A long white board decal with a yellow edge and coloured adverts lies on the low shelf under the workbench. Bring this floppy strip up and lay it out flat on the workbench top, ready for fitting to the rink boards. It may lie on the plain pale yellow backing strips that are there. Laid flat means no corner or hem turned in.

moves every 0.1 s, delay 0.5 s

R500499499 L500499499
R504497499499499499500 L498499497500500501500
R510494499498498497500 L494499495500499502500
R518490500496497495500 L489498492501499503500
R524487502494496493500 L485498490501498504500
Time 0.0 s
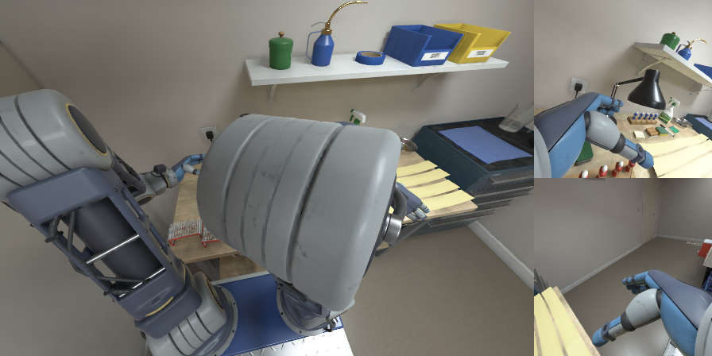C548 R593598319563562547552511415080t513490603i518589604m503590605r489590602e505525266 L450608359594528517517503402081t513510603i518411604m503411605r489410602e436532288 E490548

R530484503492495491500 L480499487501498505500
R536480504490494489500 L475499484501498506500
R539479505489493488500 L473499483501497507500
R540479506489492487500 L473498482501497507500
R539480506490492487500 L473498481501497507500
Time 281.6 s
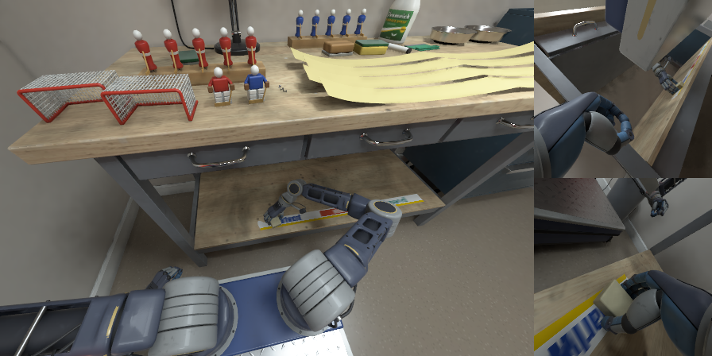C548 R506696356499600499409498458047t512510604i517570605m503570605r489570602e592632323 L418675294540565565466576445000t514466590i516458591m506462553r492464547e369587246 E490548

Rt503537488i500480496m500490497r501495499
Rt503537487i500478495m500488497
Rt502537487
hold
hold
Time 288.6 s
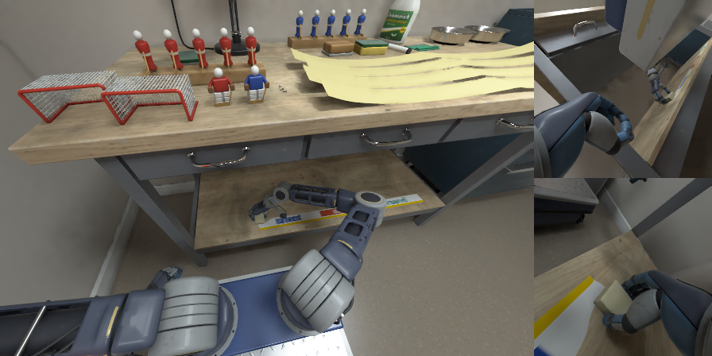C548 R487696359498600505402498482041t515513604i517567605m504567605r489566602e585631331 L418676294540565565466576445000t514466590i516458591m506462553r492464547e369587246 E490548

R498500511t500537487i499478495m500490498
R498501511e494505504
R499502507
R500501504
R500501502
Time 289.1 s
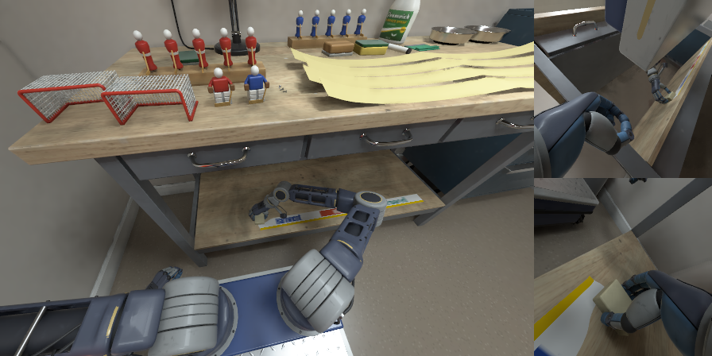C548 R487696361497600505402498483041t516513604i517567605m504566605r490566602e584631332 L418676294540565565466576445000t514466590i516458591m506462553r492464547e369587246 E490548

hold
Rt499537487m501489498
hold
R500502500
R501503500
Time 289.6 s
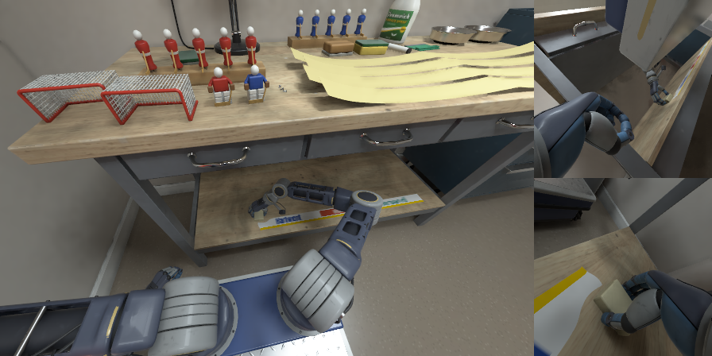C548 R486696365497600505402498483041t515513604i516567605m503567605r489566602e582632334 L418675294540565565466576445000t514466590i516458591m506462553r492464547e369587246 E490548

R501504500t498537487i501478495
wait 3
Rt497537487
hold
hold
R501504499
R501504497
R501504495t496537487
R502504494
R502504495
hold
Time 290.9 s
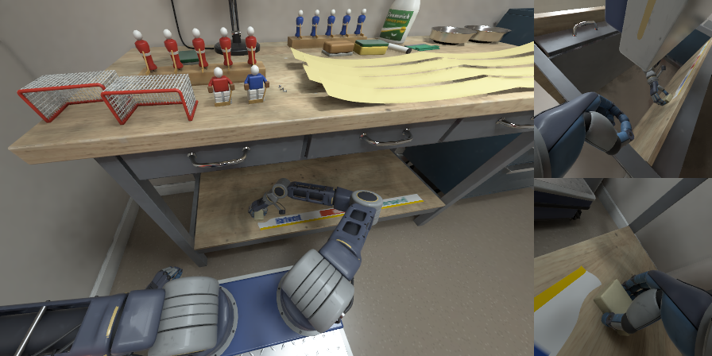C548 R486697365497600505401498483041t515513604i517567605m503566605r489566602e582632333 L418676294540565565466576445000t514466590i516458591m506462553r492464547e369587246 E490548

hold
Rt503536488i500479496m501488497
hold
R501504497
R502505496
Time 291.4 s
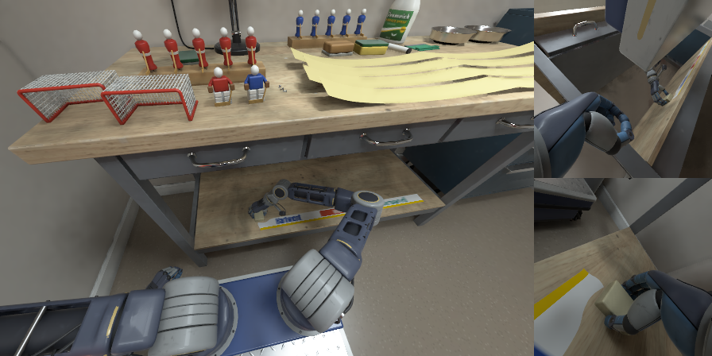C548 R486697363497600505401498483041t509513604i517567605m503567605r489568602e583632333 L418675294540565565466576445000t514466590i516458591m506462553r492464547e369587246 E490548

R502505495t504537488
R502505494
R502505494
R502505494t506537488r500494500
R502505494
R502504494t507537488
R502504494
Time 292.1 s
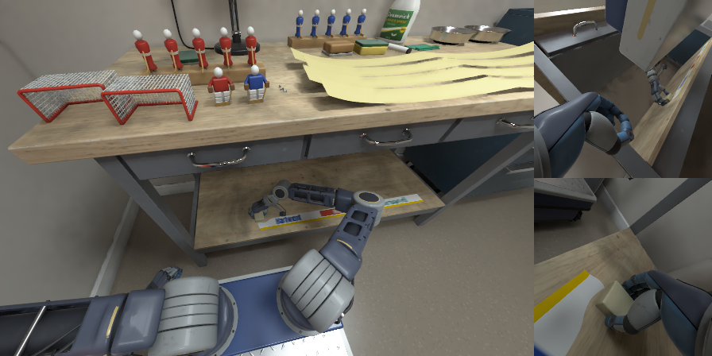C548 R486697363497600506401498483042t508513604i518567605m504568605r489568602e584632332 L418676294540565565466576445000t514466590i516458591m506462553r492464547e369587246 E490548

R502505493t508537488
hold
Rt509537487m500488497
hold
hold
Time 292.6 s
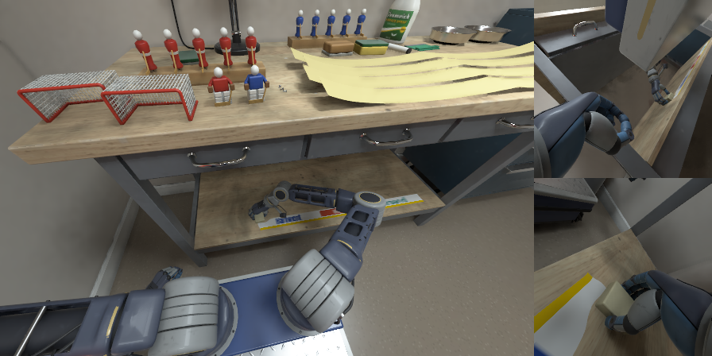C548 R487697361497600506401498483042t508513604i518567605m504568605r489569602e584632332 L418676294540565565466576445000t514466590i516458591m506462553r492464547e369587246 E490548

Rt509537487
hold
hold
hold
hold
hold
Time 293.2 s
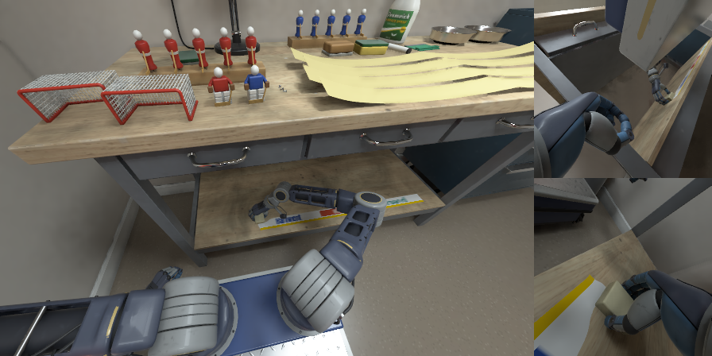C548 R487697360497600506402498483042t509513604i518567605m503568605r489568602e585632332 L418676294540565565466576445000t514466590i516458591m506462553r492464547e369587246 E490548

Rt508536488i499478495
R502504496
hold
hold
R502505497
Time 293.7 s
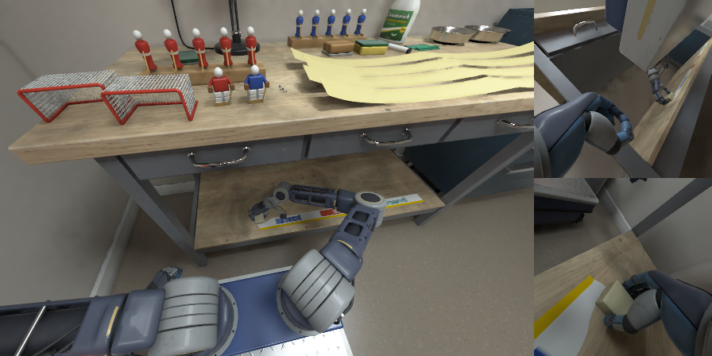C548 R487697360497600506402498483042t511513604i518567605m503568605r489568602e584632332 L418676294540565565466576445000t514466590i516458591m506462553r492464547e369587246 E490548

hold
hold
hold
hold
hold
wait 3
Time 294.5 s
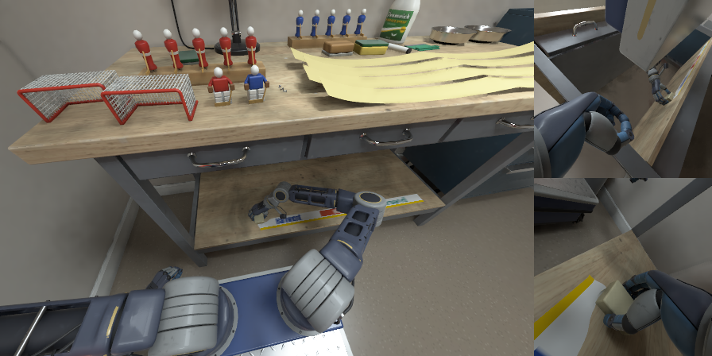C548 R487697360497600506402498483042t512513604i517567605m503568605r489568602e584632332 L418676294540565565466576445000t514466590i516458591m506462553r492464547e369587246 E490548

Rt509536487m500488498r501494499
hold
hold
R502505496
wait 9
R503506496
R503506494
R503506493
R503506491t505536488m501487497
R503506490
R503506490
R504506491t507536488r501494499
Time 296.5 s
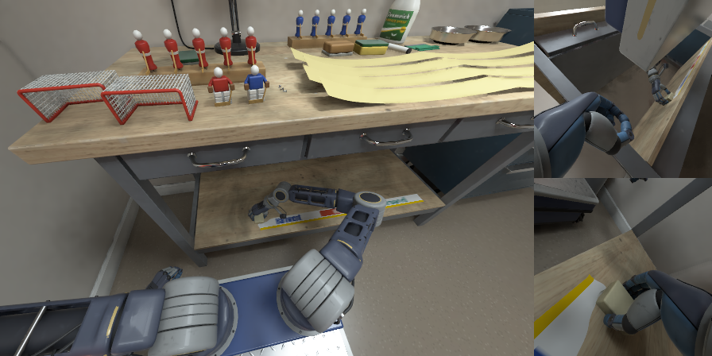C548 R487697360496600506402498482042t511513604i517568605m503568605r489568602e584632332 L418675294540565565466576445000t514466590i516458591m506462553r492464547e369587246 E490548

R504506491
R504506491r501494499
R504507490r501495500
R505506491
R504506493
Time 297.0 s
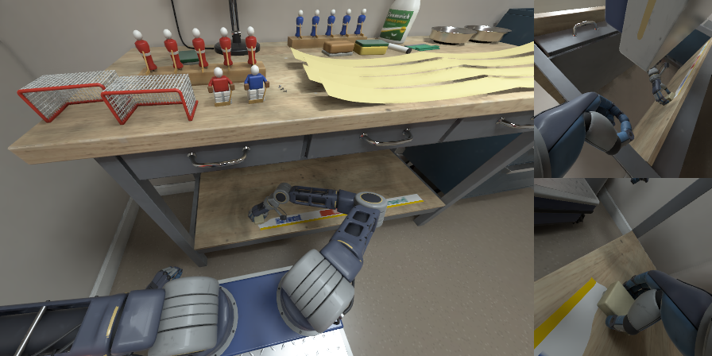C548 R487697359496600506402497483041t507514604i516568605m502569605r489570602e585632331 L418676294540565565466576445000t514466590i516458591m506462553r492464547e369587246 E490548

hold
Rr500495499
hold
R504506494
R504506493
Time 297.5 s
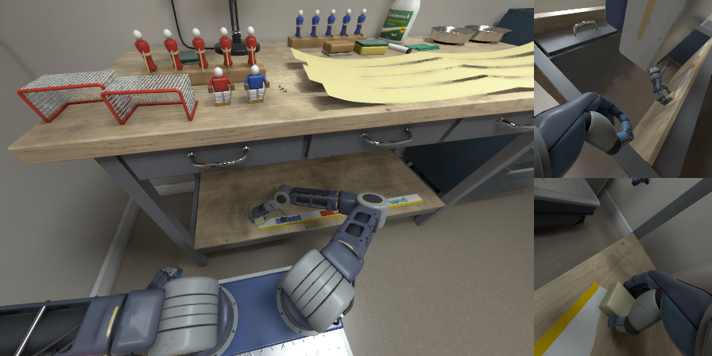C548 R487697357496600506402497483041t503515603i516568605m502570605r489572602e586632330 L418676294540565565466576445000t514466590i516458591m506462553r492464547e369587246 E490548

R504506491
R505506490
R505506491
R504506491
R504506490
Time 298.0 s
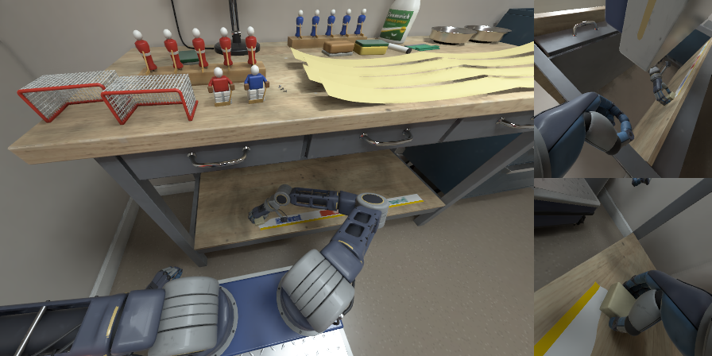C548 R487697357496600506402497483041t502515603i516568605m502570605r489573602e586632330 L418676294540565565466576445000t514466590i516458591m506462553r492464547e369587246 E490548

R504506490
R504507491
R504506492
R504506493
hold
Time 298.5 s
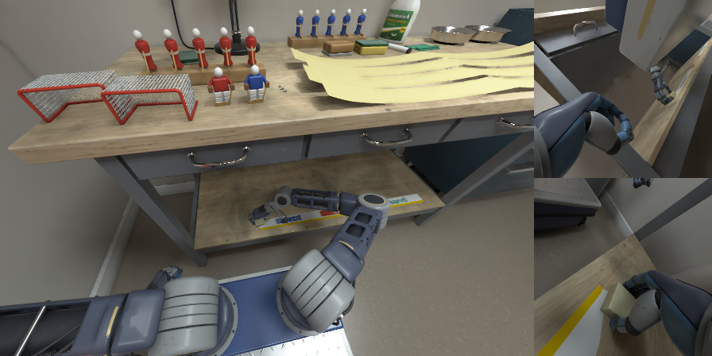C548 R487697355496600506402497483041t501515603i516567605m503570605r489573602e587631329 L418676294540565565466576445000t514466590i516458591m506462553r492464547e369587246 E490548

hold
R503506496
hold
hold
hold
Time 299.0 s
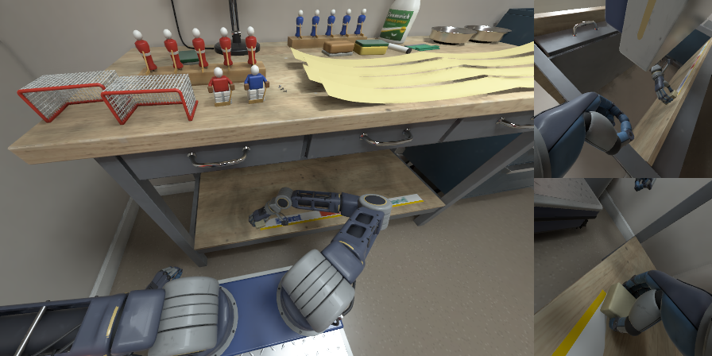C548 R488698353496600506402497482041t502515603i517567605m503570605r489573602e588631329 L418676294540565565466576445000t514466590i516458591m506462553r492464547e369587246 E490548

hold
hold
hold
R503502496
R503498498
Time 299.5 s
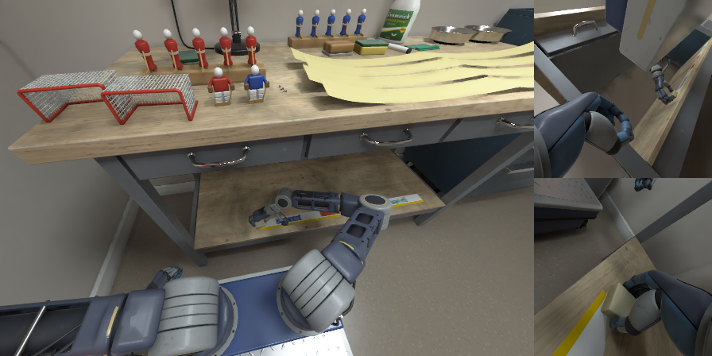C548 R488698353496600506402497482041t502515603i517567605m503570605r489573602e588631329 L418676294540565565466576445000t514466590i516458591m506462553r492464547e369587246 E490548

R502495503
R500493509
R498494517t506536488m500487497
R496496524e489501510
R495499526t501537487r501497500e488504510
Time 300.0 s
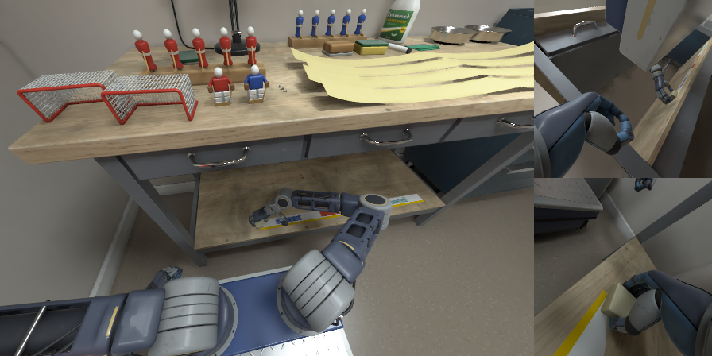C548 R488697353497600505402498482041t506514603i517567605m503569605r489572602e588631329 L418675294540565565466576445000t514466590i516458591m506462553r492464547e369587246 E490548

R495501524e489504509
R497500515e493502506
Rt503536488m501487497
hold
hold
